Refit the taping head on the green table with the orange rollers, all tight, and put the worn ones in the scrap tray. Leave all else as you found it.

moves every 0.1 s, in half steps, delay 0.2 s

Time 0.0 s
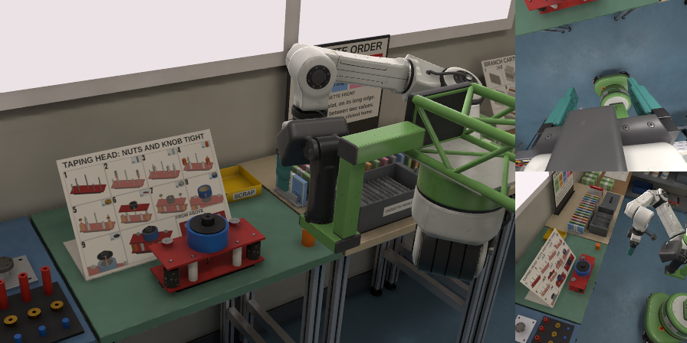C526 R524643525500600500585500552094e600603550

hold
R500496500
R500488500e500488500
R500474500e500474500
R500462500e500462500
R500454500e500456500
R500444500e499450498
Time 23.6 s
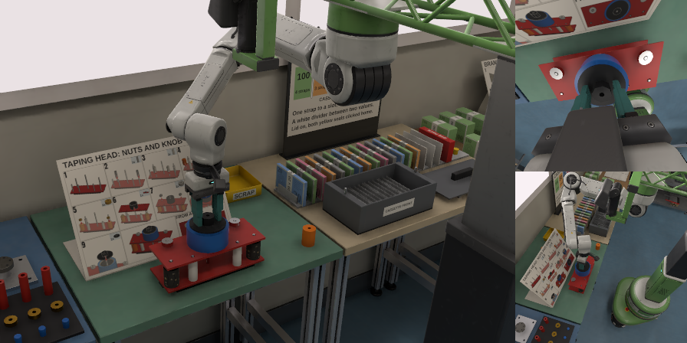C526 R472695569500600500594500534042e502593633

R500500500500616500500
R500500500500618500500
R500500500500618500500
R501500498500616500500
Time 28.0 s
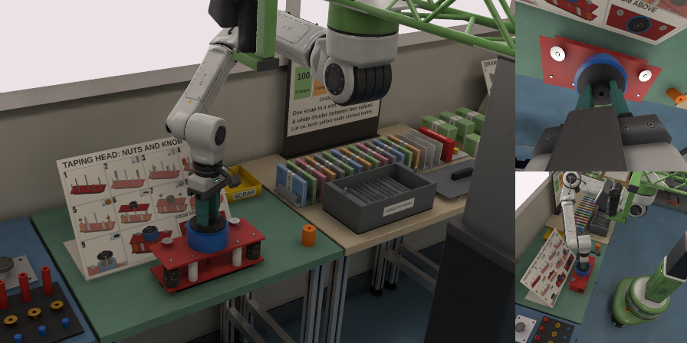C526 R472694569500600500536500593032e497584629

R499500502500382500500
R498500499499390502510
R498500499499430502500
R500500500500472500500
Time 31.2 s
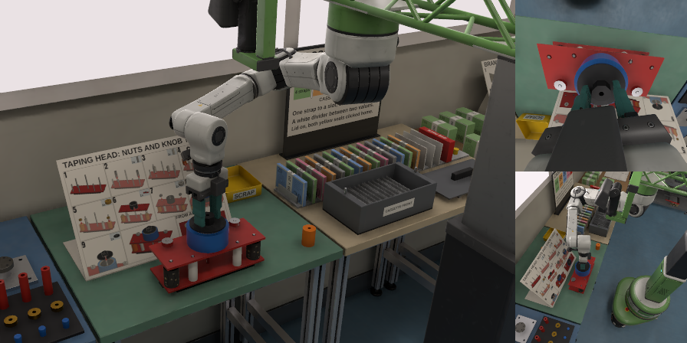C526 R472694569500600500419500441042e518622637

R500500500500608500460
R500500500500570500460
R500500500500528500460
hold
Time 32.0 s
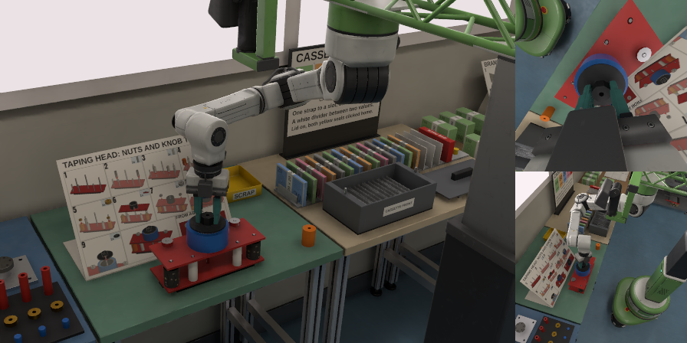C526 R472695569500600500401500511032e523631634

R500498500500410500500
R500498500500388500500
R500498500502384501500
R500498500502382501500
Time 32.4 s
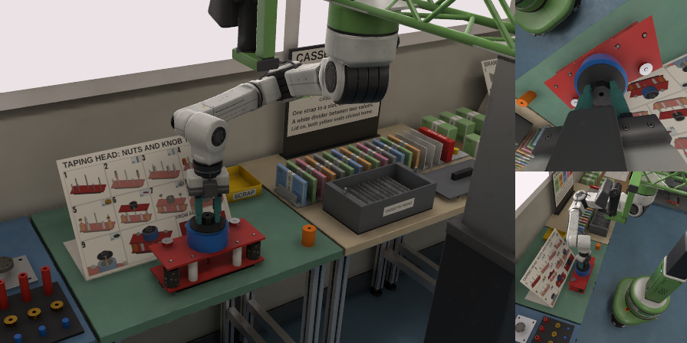C526 R472695569500600500409500459032e520624636

R500498500502382501500
R500498500502384501500
R500498500502384501500
R500498500502382501500
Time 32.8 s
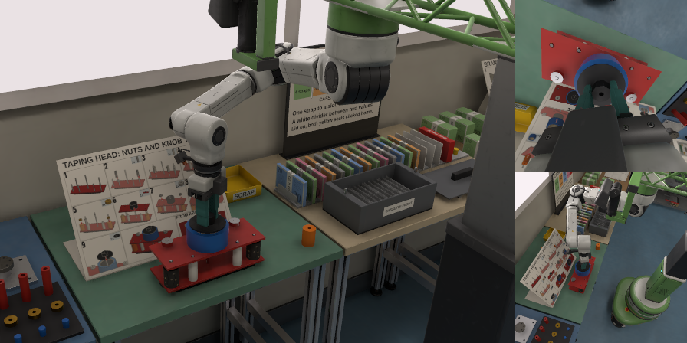C526 R472694569500600500471500404032e514613637

R500498500502382501500
R500498500502384501500
R500498500502384501500
R500498500502382501500
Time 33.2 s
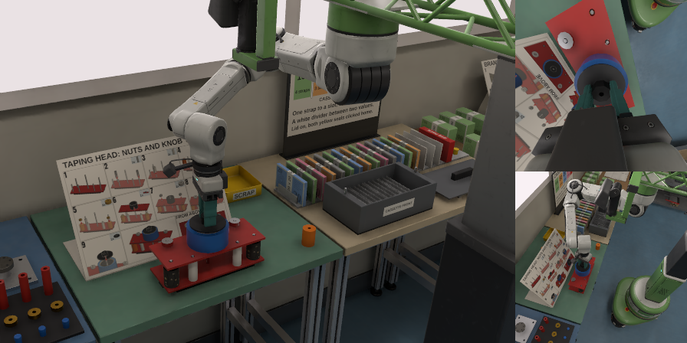C526 R472694569500600500552500415032e508603636

R500498500502382501500
R499498502500384500500
R499498502499384502500
R499498502499382502500
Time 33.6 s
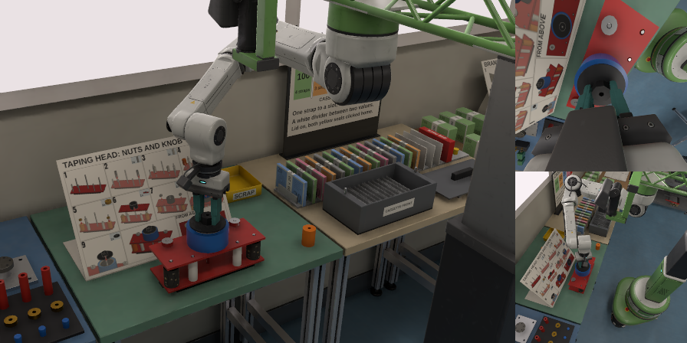C526 R472694569500600500598500482032e503595634

R499498502502382501500
R499500502502384501500
R499498502499384502500
R499498502499382502500
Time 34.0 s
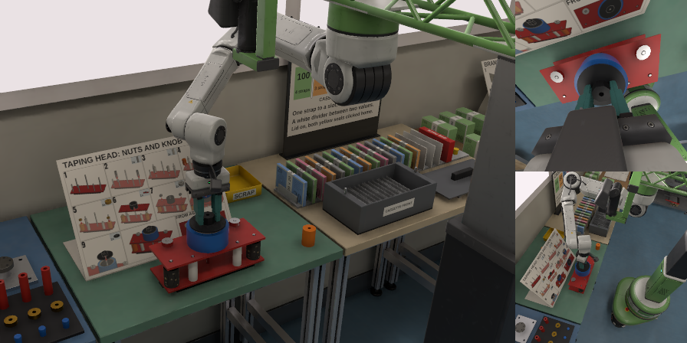C526 R472694569500600500579500562032e499588631

R499498502500382503500
R499498502499384502500
R499498502500384500500
R500498500500382500500
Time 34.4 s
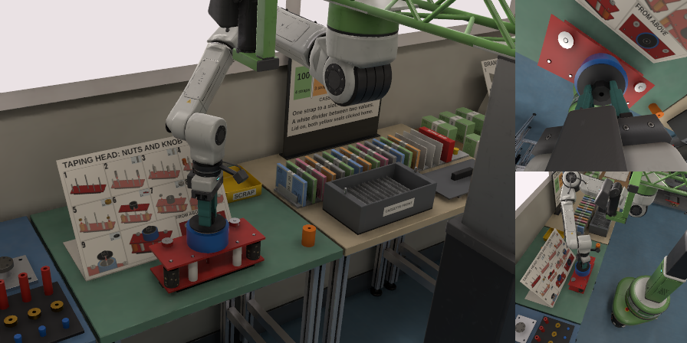C526 R472694569500600500506500600032e496582628

R500498500500390500510
R500500500500430500500
R500500500500472500500
hold
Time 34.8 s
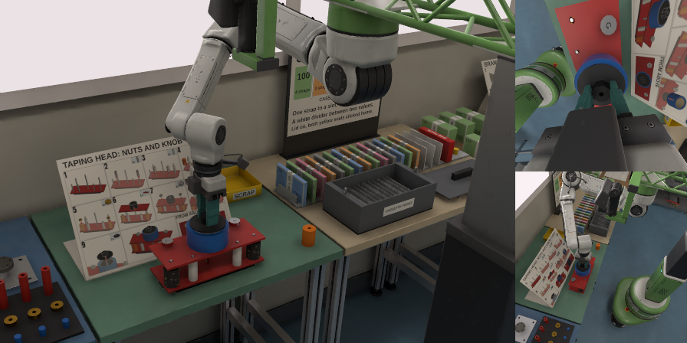C526 R472694569500600500439500579032e493578625

hold
hold
R500498500500508500500
R500498500500548500500
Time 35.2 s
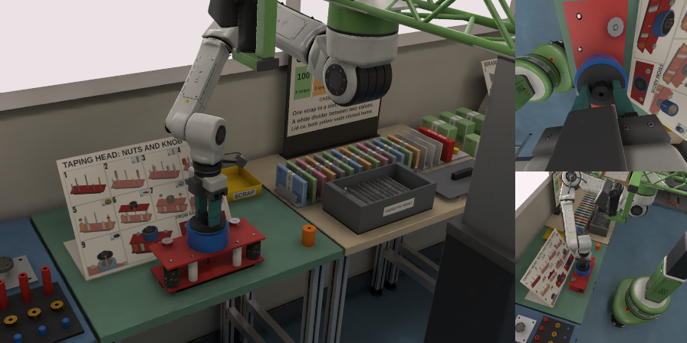C526 R472694569500600500437500578042e493578625

R500500500500592500500
R500500500500614500500
R500500500499618502500
R500500500500618500500
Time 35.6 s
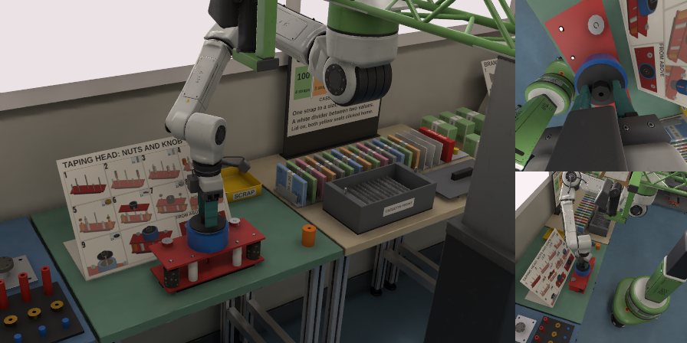C526 R472694569500600500486500599042e495582627

R501498498500618500500
R500498500500618500500
R500500500500618500500
R500500500500620500500
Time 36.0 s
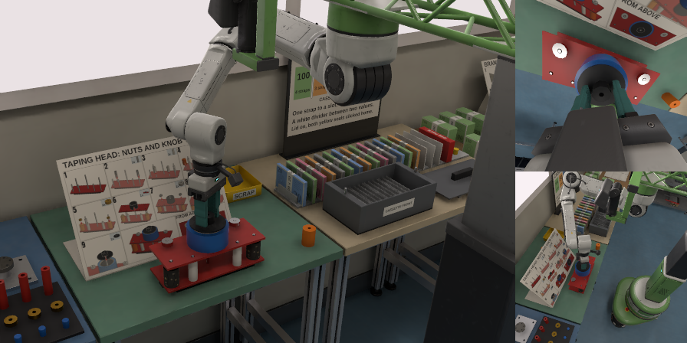C526 R472694569500600500565500576042e499587631

R501500498500620500500
R500500500500618500500
R500500500500618500500
R500500500500618500500
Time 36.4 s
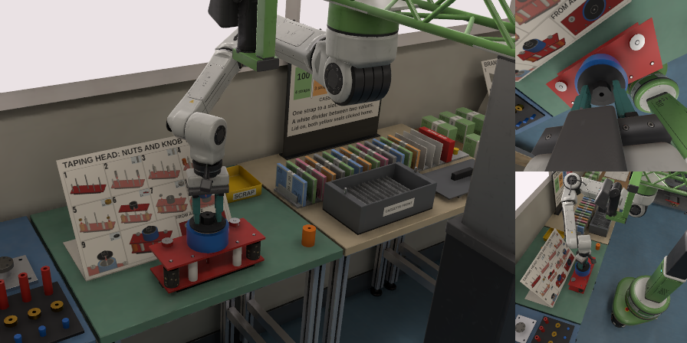C526 R472694570500600500600500500042e503594634

R501498498500618500500
R500500500502618501500
R500500500502618501500
R501500498500618500500
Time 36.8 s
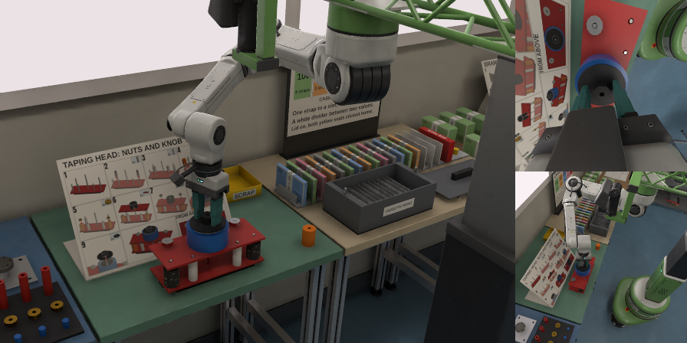C526 R472694570500600500566500424042e508602636

R500498500500620500500
R500500500500620500500
R500500500500618500500
R500500500500618500500
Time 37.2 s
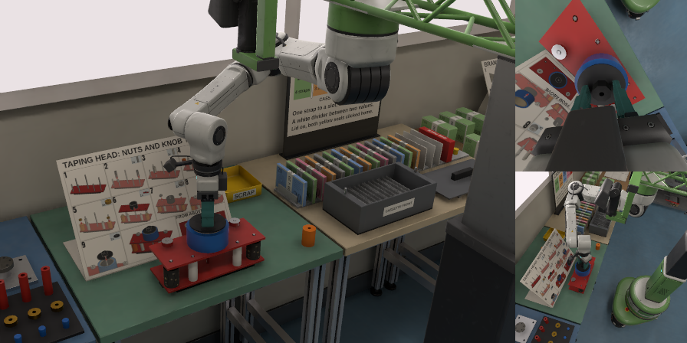C526 R472694570500600500485500401042e513611637

R501500498500610500460
R501500498500570500460
R500500500500528500460
hold
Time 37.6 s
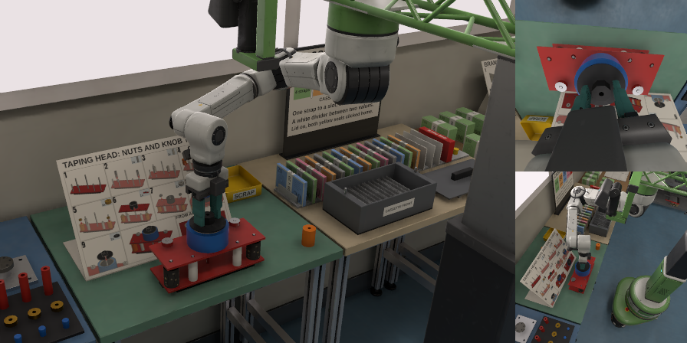C526 R472694569500600500424500435042e518620637

R500498500500500500463
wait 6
R501496498
hold
hold
R501496498500454500500
R501496498502408501500
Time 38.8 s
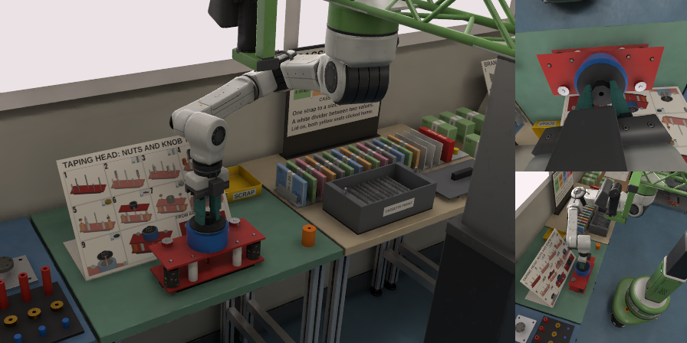C526 R472694570500600500422500437032e518620637

R503496500502386501500
R503496500500384500500
R503496500500384500500
R503496500500386500500
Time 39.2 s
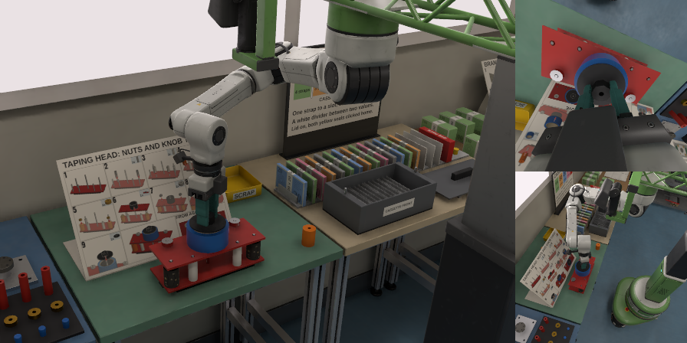C526 R472694569500600500474500403032e513611637

R502496501500386500500
R502496501502384501500
R502496501502384501500
R502496501502384501500
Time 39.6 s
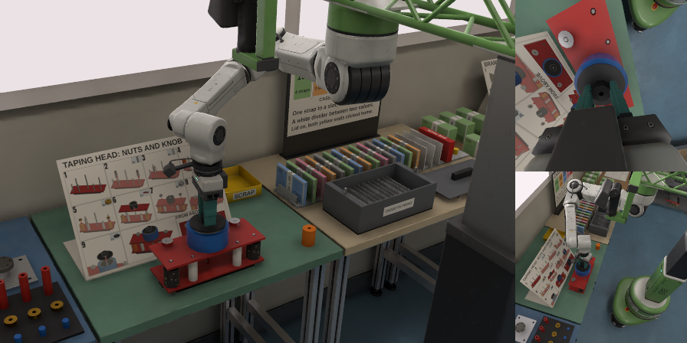C526 R472694569500600500554500416032e508602636

R502496501502386501500
R500496503502386501500
R500496503502384501500
R500496503502384501500
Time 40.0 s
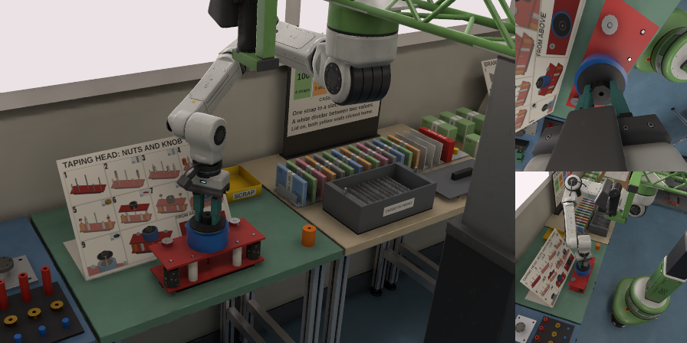C526 R472694569500600500598500483032e503594634

R500496503502386501500
R500496503502386501500
R500496503500384503500
R499496502500384503500
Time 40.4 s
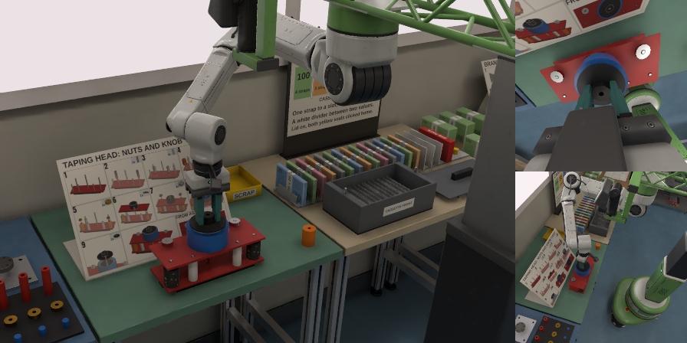C526 R472694569500600500579500561032e499588631

R499496502500386500500
R499498502500394500500
R500496500500432500500
R500494500502472501500
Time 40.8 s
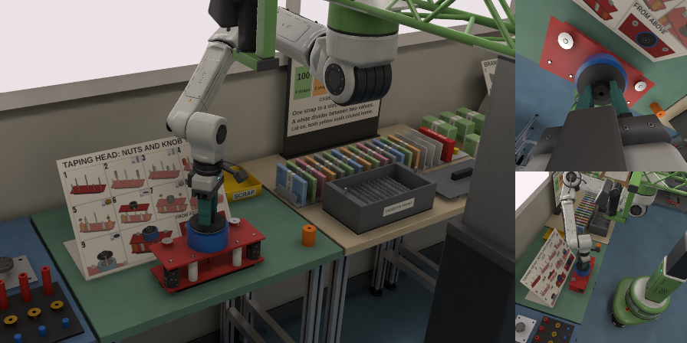C526 R472694569500600500509500600032e496582628

hold
R500498500500500500500
hold
hold
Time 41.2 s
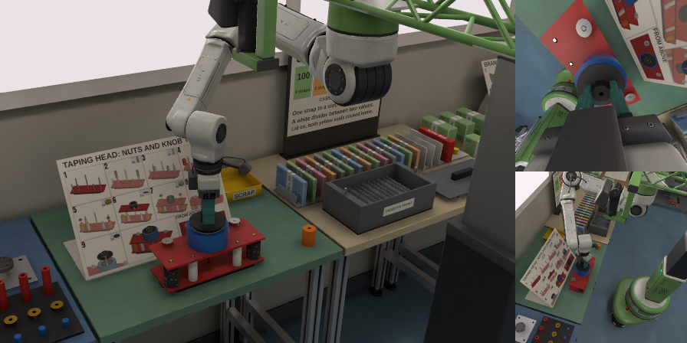C526 R472693569500600500487500599032e495580627

R500484500
R500468500
R498446499e520466507
R498438496500504500500e530474516
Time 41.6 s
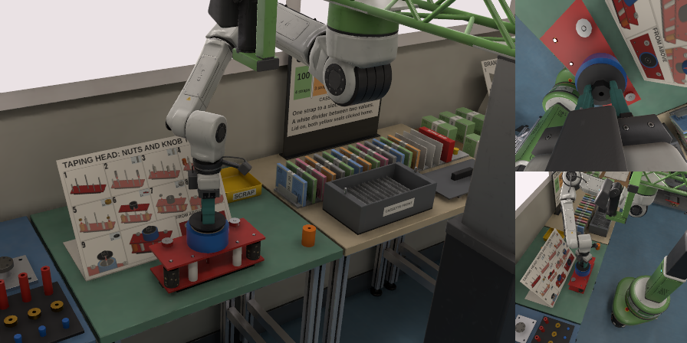C526 R472691569500600500488500599032e496578628

R491450491500518500500e521490512
R482476484500534500500e497504498
R465506470500558500500e467522484
R453526459500578500500e446540469
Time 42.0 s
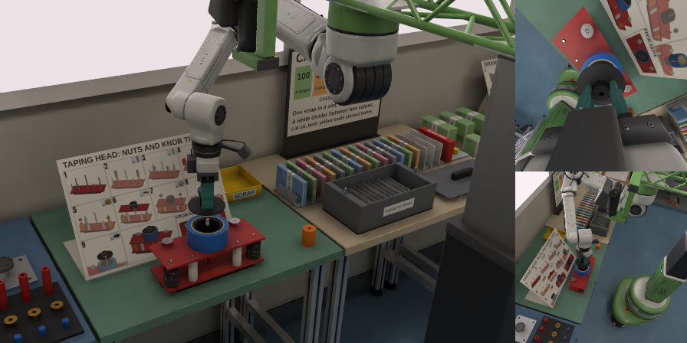C526 R471681568500600500496500600032e499575629

R445538449500594500500
R441542446499602502500
R439542444499606502500
R438542446499606502500
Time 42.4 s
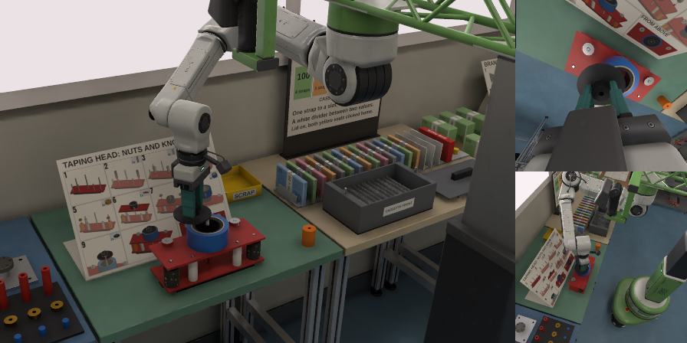C526 R461686559500600500552500585032e488585622

R438542446500606500500
R439542444500606500500
R439542444499606502500
R439542447500604503500
